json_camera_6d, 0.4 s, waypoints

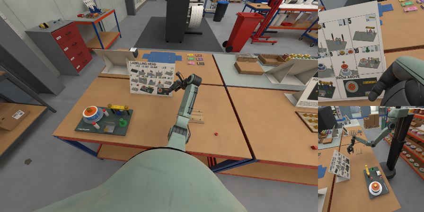R 85 -133 877, -69 43 58, 33 -52 79, 23, tips 19 27 149, 20 85 150, 8 53 89, -14 48 79. Base. Head 7 52. Camera 769, 0 -62 -79
{"arm": {"position": [0.085, -0.133, 0.877], "rotation": [-0.643, -0.733, -0.221, 0.328, -0.525, 0.786], "gripper": 0.023, "thumb": [0.019, 0.027, 0.149], "index": [0.020, 0.085, 0.150], "middle": [0.008, 0.053, 0.089], "ring": [-0.014, 0.048, 0.079]}, "base": [0.000, 0.000, 0.000], "head": [0.125, 0.907]}

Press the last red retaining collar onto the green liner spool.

{"arm": {"position": [0.141, -0.181, 0.932], "rotation": [-0.518, -0.826, -0.222, 0.429, -0.476, 0.768], "gripper": 0.023, "thumb": [0.019, 0.027, 0.149], "index": [0.019, 0.085, 0.150], "middle": [0.008, 0.052, 0.089], "ring": [-0.014, 0.048, 0.080]}, "base": [0.000, 0.000, 0.001], "head": [0.124, 0.907]}
